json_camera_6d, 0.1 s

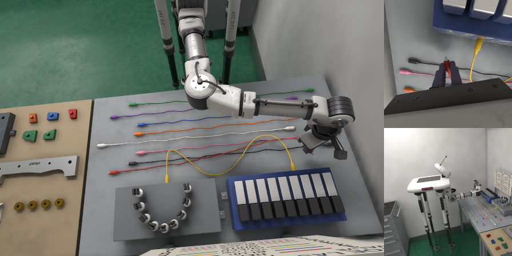R 402 70 763, 12 50 86, -89 44 -13, 13. Base. Camera 824, -6 -39 -92
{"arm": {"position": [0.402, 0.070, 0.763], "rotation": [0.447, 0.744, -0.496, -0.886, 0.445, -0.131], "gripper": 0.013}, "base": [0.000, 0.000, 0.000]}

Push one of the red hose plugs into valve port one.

{"arm": {"position": [0.408, 0.080, 0.765], "rotation": [0.230, 0.826, -0.516, -0.969, 0.244, -0.040], "gripper": 0.000}, "base": [0.000, 0.000, 0.000]}
